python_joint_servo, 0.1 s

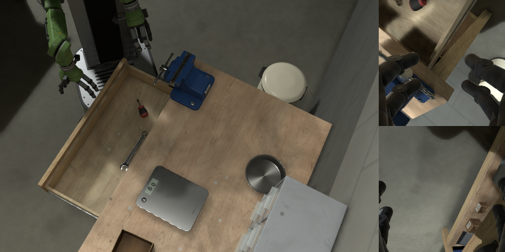R joints 3 -46 31 120 149 110 82, 316 -190 17, 25 7 -97, 48 86 18, 126, tips 18 -74 147, 18 74 147, -18 74 147, -18 -74 147. L joints -58 -62 60 133 80 151 140, 292 119 224, 56 14 -82, -81 30 -50, 52, tips 18 34 147, 18 -34 147, -18 -34 147, -18 34 146. Torso joints 639. Camera 1215 -81 1698, -34 16 -93, 30 95 6
right.servo_j([0.051, -0.810, 0.547, 2.095, 2.597, 1.926, 1.430])
right.gripper.move(0.126)
right.move_thumb(0.018, -0.074, 0.147)
right.move_index(0.018, 0.074, 0.147)
right.move_middle(-0.018, 0.074, 0.147)
right.move_ring(-0.018, -0.074, 0.147)
left.servo_j([-1.014, -1.087, 1.052, 2.321, 1.403, 2.634, 2.438])
left.gripper.move(0.052)
left.move_thumb(0.018, 0.034, 0.147)
left.move_index(0.018, -0.034, 0.147)
left.move_middle(-0.018, -0.034, 0.147)
left.move_ring(-0.018, 0.034, 0.146)
torso.move(0.639)

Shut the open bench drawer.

right.servo_j([-0.034, -0.761, 0.545, 2.062, 2.577, 1.927, 1.512])
left.servo_j([-1.013, -1.086, 1.052, 2.321, 1.404, 2.634, 2.437])
left.move_thumb(0.018, 0.035, 0.147)
left.move_middle(-0.018, -0.033, 0.147)
